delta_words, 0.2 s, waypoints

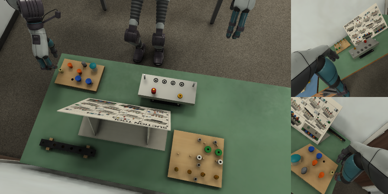R -473 844 519, 0 100 0, -9 0 -100, 38, tips 21 29 153, 34 87 155, 9 87 154. L 326 663 580, 0 100 0, 19 0 98, 119, tips 21 14 152, 30 -130 154, 6 -130 154. Base. Camera 1772, -3 93 36, 100 3 0

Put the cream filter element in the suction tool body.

R down 49 tipaway 0 open 1t500500500m500500500 L right 0 tipaway 0 B500500500
